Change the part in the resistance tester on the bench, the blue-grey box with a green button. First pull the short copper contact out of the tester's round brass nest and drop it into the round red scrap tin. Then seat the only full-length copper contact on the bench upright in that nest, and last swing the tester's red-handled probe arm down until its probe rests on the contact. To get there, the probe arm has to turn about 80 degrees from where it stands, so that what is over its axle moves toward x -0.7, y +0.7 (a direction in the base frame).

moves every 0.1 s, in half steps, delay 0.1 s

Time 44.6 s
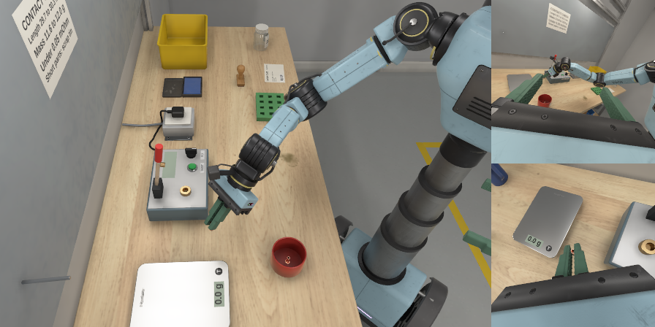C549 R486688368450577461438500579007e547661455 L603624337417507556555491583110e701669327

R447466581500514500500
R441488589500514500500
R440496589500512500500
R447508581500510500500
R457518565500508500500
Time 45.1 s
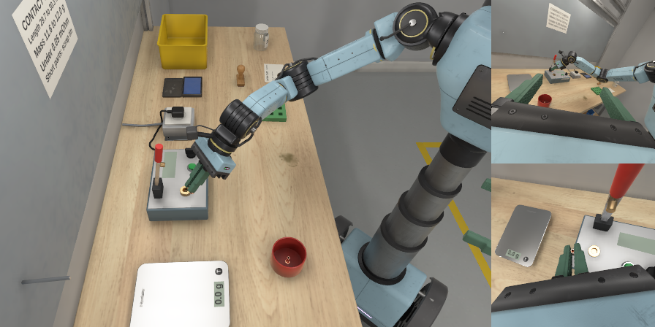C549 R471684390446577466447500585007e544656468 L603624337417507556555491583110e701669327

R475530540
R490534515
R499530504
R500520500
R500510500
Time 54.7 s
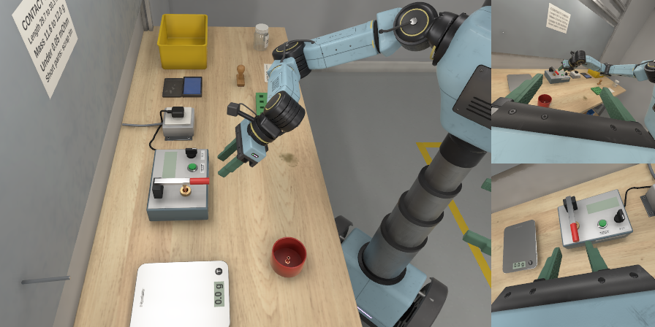C549 R495671398436576490492506599046e539645475 L603624337417507556555491583110e701669327

R508488501
hold
hold
hold
hold
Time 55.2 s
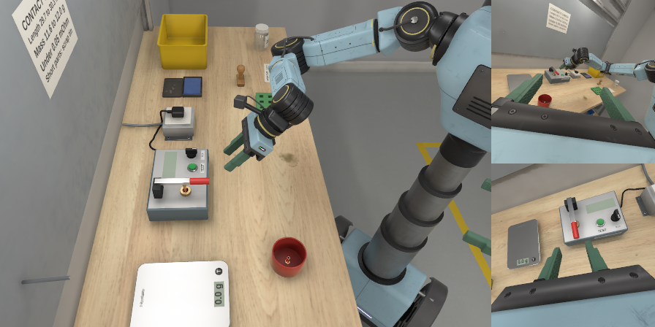C549 R496669398437577490492506599046e538644475 L603624337417507556555491583110e701669327

hold
hold
hold
hold
hold
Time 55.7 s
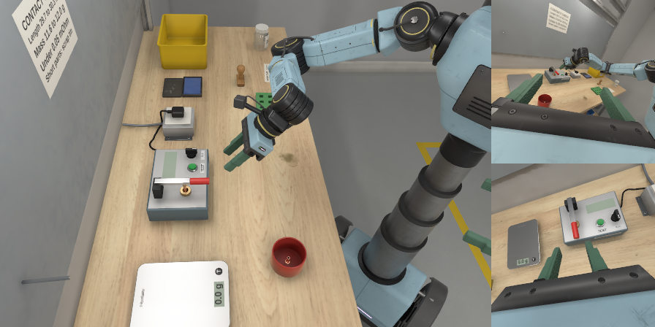C549 R496669398437577490492506599046e538644475 L603624337417507556555491583110e701669327

done
